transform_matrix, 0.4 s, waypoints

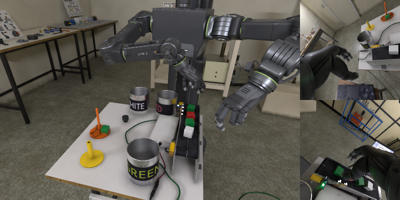R 308 165 862, -15 -3 -99, -16 99 -1, 44, tips 13 11 104, 20 68 106, 5 68 105, -8 34 56, -18 33 51. L 548 341 902, 0 0 -100, -77 64 0, 44, tips 13 -11 104, 20 -68 106, 5 -68 105, -8 -34 55, -19 -34 49. Base. Camera 1010 344 1196, -77 -42 -48, -48 87 2
right matrix: -0.975 -0.161 -0.155 0.308 -0.158 0.987 -0.035 0.165 0.158 -0.009 -0.987 0.862; gripper: 0.044; thumb: 0.013 0.011 0.104; index: 0.020 0.068 0.106; middle: 0.005 0.068 0.105; ring: -0.008 0.034 0.056; little: -0.018 0.033 0.051
left matrix: -0.643 -0.766 0.000 0.548 -0.766 0.643 -0.002 0.341 0.001 -0.002 -1.000 0.902; gripper: 0.044; thumb: 0.013 -0.011 0.104; index: 0.020 -0.068 0.106; middle: 0.005 -0.068 0.105; ring: -0.008 -0.034 0.055; little: -0.019 -0.034 0.049
base: 0.000 0.000 0.000

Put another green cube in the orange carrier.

right matrix: -0.972 -0.175 -0.155 0.305 -0.173 0.985 -0.028 0.171 0.158 0.000 -0.987 0.863; middle: 0.005 0.067 0.105; little: -0.018 0.034 0.050
left matrix: -0.643 -0.766 0.001 0.548 -0.766 0.643 -0.002 0.340 0.001 -0.002 -1.000 0.902; thumb: 0.013 -0.010 0.104; ring: -0.009 -0.034 0.055; little: -0.018 -0.034 0.049
